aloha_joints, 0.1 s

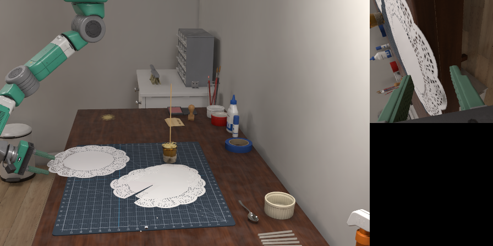R joints 65 57 -97 49 125 -98 -32, 406 -139 6, -22 88 -43, 10 -41 -90, 50. Torso joints 213. Camera 1898 132 663, -94 14 -32, 15 99 2
[1.135, 1.001, -1.685, 0.863, 2.176, -1.711, -0.567, 0.46, 0.213]

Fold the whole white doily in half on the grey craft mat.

[1.170, 0.983, -1.692, 0.944, 2.160, -1.676, -0.523, 0.46, 0.213]
